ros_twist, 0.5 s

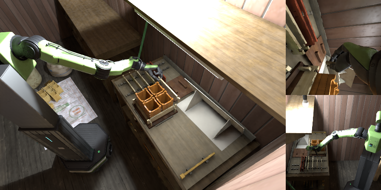R 211 -796 158, -57 -50 -65, 55 -82 15, 3, tips 15 38 124, 24 56 125, 6 57 125, -10 38 59. Base. Camera -609 -766 1054, 60 7 -80, 2 -100 -8

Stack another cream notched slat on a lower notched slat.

twist: {linear: {x: -0.021, y: 0.015, z: 0.006}, angular: {x: -0.03, y: 0.04, z: -0.05}}
gripper: {position: 0.000}
thumb: {thumb_x: 0.000, thumb_y: 0.000, thumb_z: 0.000}
index: {index_x: 0.000, index_y: 0.000, index_z: 0.000}
middle: {middle_x: 0.000, middle_y: 0.000, middle_z: 0.000}
ring: {ring_x: 0.000, ring_y: 0.000, ring_z: 0.000}
cmd_vel: {linear: {x: 0.000, y: 0.000}, angular: {z: 0.000}}
